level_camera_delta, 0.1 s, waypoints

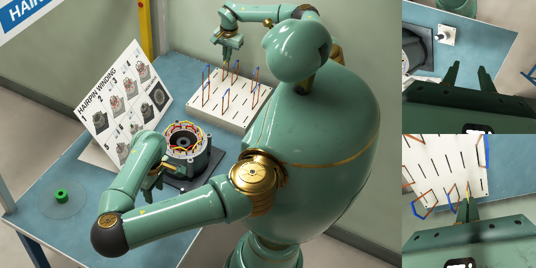R 123 1177 1465, 0 100 0, -88 0 48, 2. L -116 1113 770, 1 100 0, -49 0 -87, 44. Base. Camera 1334, 1 74 67, 100 -2 0

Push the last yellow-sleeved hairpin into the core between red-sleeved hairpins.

R500417499500500500498 L500499500500500501500 B500500500
